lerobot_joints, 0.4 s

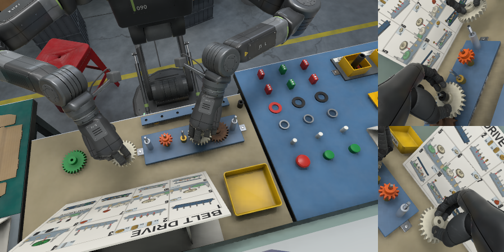R joints 98 50 -84 103 -110 64 -145, 576 -182 102, 0 0 -100, 93 37 0, 17, tips 16 31 124, 23 62 125, 5 63 124, -10 43 56, -22 42 51. L joints 91 34 -80 102 63 -65 36, 551 49 67, 0 0 -100, -82 57 0, 34, tips 15 -22 124, 24 -71 126, 7 -71 125, -10 -40 66, -21 -40 60. Torso joints 181. Base. Camera 838 -24 673, -45 6 -89, 23 97 -5
{"right_j1.pos": 98.2, "right_j2.pos": 50.1, "right_j3.pos": -83.6, "right_j4.pos": 102.8, "right_j5.pos": -110.1, "right_j6.pos": 63.8, "right_j7.pos": -145.1, "right_grip.pos": 17, "right_thumb_x.pos": 15.6, "right_thumb_y.pos": 30.7, "right_thumb_z.pos": 123.8, "right_index_x.pos": 23.4, "right_index_y.pos": 62.5, "right_index_z.pos": 125.0, "right_middle_x.pos": 5.5, "right_middle_y.pos": 62.5, "right_middle_z.pos": 124.3, "right_ring_x.pos": -10.0, "right_ring_y.pos": 43.2, "right_ring_z.pos": 55.7, "right_little_x.pos": -21.8, "right_little_y.pos": 42.1, "right_little_z.pos": 50.8, "left_j1.pos": 91.0, "left_j2.pos": 34.3, "left_j3.pos": -80.4, "left_j4.pos": 102.5, "left_j5.pos": 63.1, "left_j6.pos": -65.1, "left_j7.pos": 35.8, "left_grip.pos": 35, "left_thumb_x.pos": 15.0, "left_thumb_y.pos": -22.5, "left_thumb_z.pos": 124.1, "left_index_x.pos": 23.8, "left_index_y.pos": -71.2, "left_index_z.pos": 125.5, "left_middle_x.pos": 6.8, "left_middle_y.pos": -71.1, "left_middle_z.pos": 125.5, "left_ring_x.pos": -9.7, "left_ring_y.pos": -40.2, "left_ring_z.pos": 65.8, "left_little_x.pos": -21.1, "left_little_y.pos": -39.6, "left_little_z.pos": 59.5, "t1.pos": 181.1, "forward.pos": 0.0, "left.pos": 0.0, "turn_left.pos": 0.0}

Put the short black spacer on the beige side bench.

{"right_j1.pos": 93.3, "right_j2.pos": 50.8, "right_j3.pos": -88.2, "right_j4.pos": 103.1, "right_j5.pos": -117.4, "right_j6.pos": 57.5, "right_j7.pos": -140.2, "right_grip.pos": 2, "right_thumb_x.pos": 17.5, "right_thumb_y.pos": 53.7, "right_thumb_z.pos": 114.9, "right_index_x.pos": 21.7, "right_index_y.pos": 51.4, "right_index_z.pos": 121.4, "right_middle_x.pos": 5.4, "right_middle_y.pos": 52.8, "right_middle_z.pos": 119.9, "right_ring_x.pos": -10.1, "right_ring_y.pos": 43.6, "right_ring_z.pos": 55.5, "right_little_x.pos": -21.2, "right_little_y.pos": 41.7, "right_little_z.pos": 51.1, "left_j1.pos": 91.1, "left_j2.pos": 34.5, "left_j3.pos": -80.3, "left_j4.pos": 102.9, "left_j5.pos": 63.1, "left_j6.pos": -65.2, "left_j7.pos": 35.9, "left_grip.pos": 35, "left_thumb_x.pos": 15.1, "left_thumb_y.pos": -22.5, "left_thumb_z.pos": 124.1, "left_index_x.pos": 23.8, "left_index_y.pos": -71.2, "left_index_z.pos": 125.5, "left_middle_x.pos": 6.8, "left_middle_y.pos": -71.1, "left_middle_z.pos": 125.4, "left_ring_x.pos": -9.8, "left_ring_y.pos": -40.1, "left_ring_z.pos": 65.7, "left_little_x.pos": -20.9, "left_little_y.pos": -39.6, "left_little_z.pos": 59.6, "t1.pos": 179.9, "forward.pos": -0.2, "left.pos": 0.0, "turn_left.pos": 0.0}
